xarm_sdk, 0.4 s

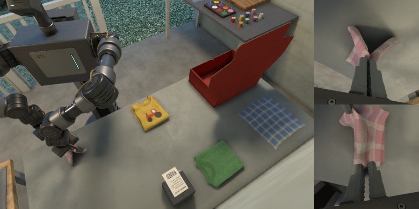R 417 -76 900, 16 18 -97, 74 -67 0, 8. L 485 -4 899, -16 -19 -97, 75 -66 0, 3. Base. Camera 891 436 1777, -58 3 -82, 12 99 -5
right.set_servo_cartesian([417.3, -76.5, 899.8, 179.9, -13.9, 48.1])
right.set_gripper_position(65)
left.set_servo_cartesian([484.5, -3.7, 899.5, 179.9, 14.3, 48.7])
left.set_gripper_position(21)
base.move(0.0, 0.0, 0.0)

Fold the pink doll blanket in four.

right.set_servo_cartesian([392.5, -70.6, 918.3, 180.0, -13.9, 58.5])
right.set_gripper_position(39)
left.set_servo_cartesian([444.2, 15.6, 918.3, 180.2, 14.4, 59.1])
left.set_gripper_position(0)
